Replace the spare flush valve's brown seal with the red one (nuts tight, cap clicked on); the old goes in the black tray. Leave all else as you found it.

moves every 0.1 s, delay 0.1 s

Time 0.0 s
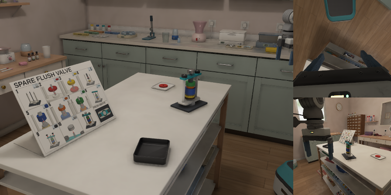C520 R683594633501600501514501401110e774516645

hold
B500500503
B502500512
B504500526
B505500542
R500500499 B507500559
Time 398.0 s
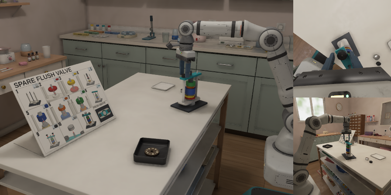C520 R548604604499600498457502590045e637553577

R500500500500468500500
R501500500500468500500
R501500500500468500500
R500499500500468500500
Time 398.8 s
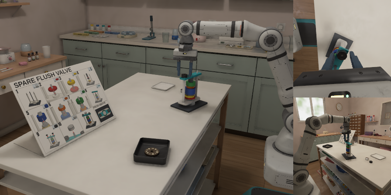C520 R548604605501600499402501519045e636553577

R500500500500468500500
R500500501500469500500
R500500501500469500500
R500499500500468500500
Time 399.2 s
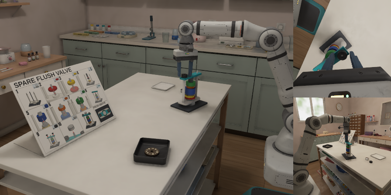C520 R548604604502600499404501474045e636553577

R500500500500468499500
R500500500500468499500
R500500500500468500500
R500499500500468500500
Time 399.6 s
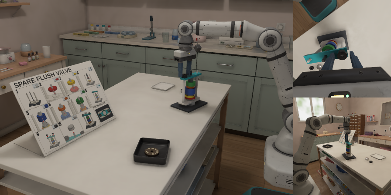C520 R548604604503600500426502433045e636553577

R500499499500468500500
R500500500500468500500
R501500500500468500500
R501500500500468500500
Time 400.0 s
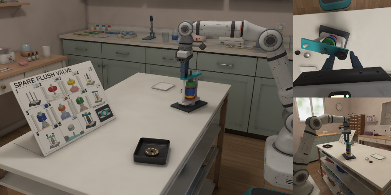C520 R548604604502600501464502407045e636553577

R500500500500468500500
R500499501500469500500
R500500501500469500500
R500500500500475500500
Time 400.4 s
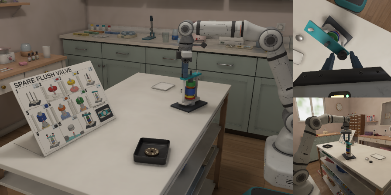C520 R548604604501600502509502400045e636553577

R500500500500487500500
hold
R500500500
hold
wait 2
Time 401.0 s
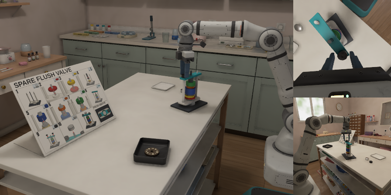C520 R548604604501600502526502403045e636553577

hold
R500500500500500500494
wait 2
R500499500500500500494
hold
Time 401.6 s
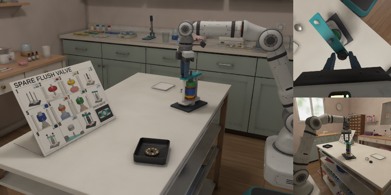C520 R548604604501600502526502403035e636553577

R500500500500500500494
hold
R500500500500500500494
hold
